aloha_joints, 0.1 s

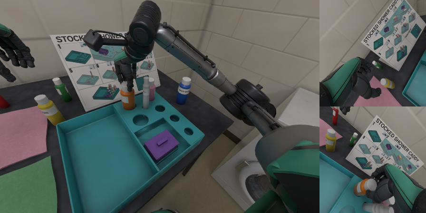R joints 84 40 -52 113 57 -95 45, 540 -103 161, -1 -1 -100, 98 22 -1, 30, tips 16 23 124, 21 69 126, 4 67 125, -12 61 122, -28 63 109. L joints 115 49 -79 100 79 -80 39, 585 156 230, 0 0 -100, -98 22 0, 58, tips 15 -10 125, 21 -83 125, 3 -83 125, -12 -84 122, -27 -86 109. Torso joints 171. Base. Head -26 32. Camera 177 -39 398, 63 -37 -68, -42 -90 10
[2.011, 0.861, -1.371, 1.742, 1.375, -1.397, 0.676, 0.61, 0.015, -0.010, 0.125, 0.021, -0.083, 0.125, 0.003, -0.083, 0.125, -0.012, -0.084, 0.122, -0.027, -0.086, 0.109, 1.468, 0.706, -0.910, 1.979, 0.992, -1.664, 0.793, 0.31, 0.016, 0.023, 0.124, 0.021, 0.069, 0.126, 0.004, 0.067, 0.125, -0.012, 0.061, 0.122, -0.028, 0.063, 0.109, 0.171, 0.000, 0.000, 0.000, -0.450, 0.551]

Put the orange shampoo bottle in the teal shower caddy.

[2.011, 0.861, -1.371, 1.743, 1.375, -1.397, 0.676, 0.61, 0.015, -0.009, 0.124, 0.021, -0.083, 0.125, 0.003, -0.084, 0.125, -0.012, -0.084, 0.122, -0.027, -0.086, 0.109, 1.463, 0.707, -0.912, 1.981, 0.988, -1.659, 0.794, 0.16, 0.015, 0.027, 0.123, 0.021, 0.066, 0.125, 0.004, 0.065, 0.125, -0.012, 0.062, 0.122, -0.028, 0.063, 0.109, 0.171, 0.000, 0.000, 0.000, -0.448, 0.551]
